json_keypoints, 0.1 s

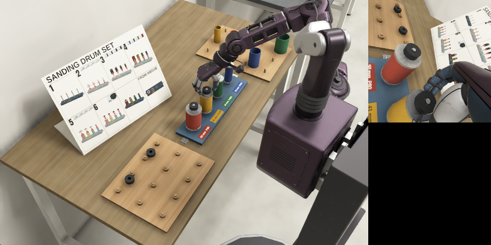R 474 -178 117, 0 -1 -100, 58 82 -1, 39, tips 13 14 104, 20 65 106, 6 65 105, -8 34 55, -18 33 50. Base. Camera -155 659 1107, 44 -50 -74, -75 -66 0
{"arm": {"points": [474.4, -177.0, 236.7, 457.1, -201.9, 116.9, 491.1, -154.1, 116.5], "thumb": [12.8, 13.7, 104.5], "index": [19.8, 64.9, 105.6], "middle": [5.8, 65.0, 105.1], "ring": [-8.2, 33.8, 55.2], "little": [-18.2, 32.7, 50.0]}, "base": [0.0, 0.0, 0.000]}

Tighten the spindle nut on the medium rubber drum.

{"arm": {"points": [474.3, -177.6, 236.6, 465.9, -205.8, 116.7, 482.0, -149.5, 116.6], "thumb": [12.8, 13.8, 104.5], "index": [19.8, 64.8, 105.6], "middle": [5.5, 65.1, 105.1], "ring": [-8.2, 33.6, 55.2], "little": [-18.0, 32.7, 50.1]}, "base": [-0.1, -0.1, 0.000]}
